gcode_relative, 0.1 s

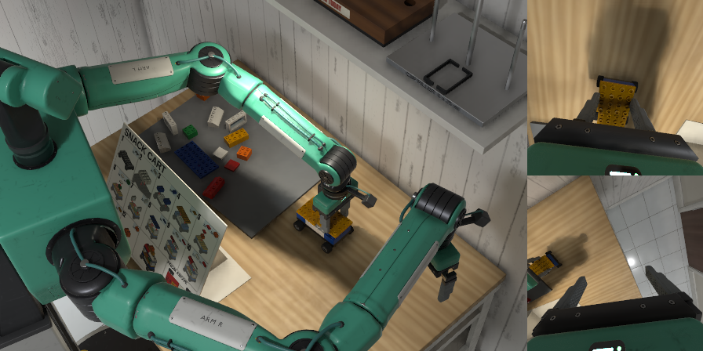R 655 -413 321, 0 0 -100, 0 -100 0, 110. L 642 -72 81, 0 0 -100, -95 -32 0, 57. Base. Camera 116 -1002 1580, 22 59 -78, 90 -42 -6

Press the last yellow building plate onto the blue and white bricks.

T2 G91 G1 X-0.8 Y0.2 Z-0.5 A0.0 B0.0 C0.0 S46.7
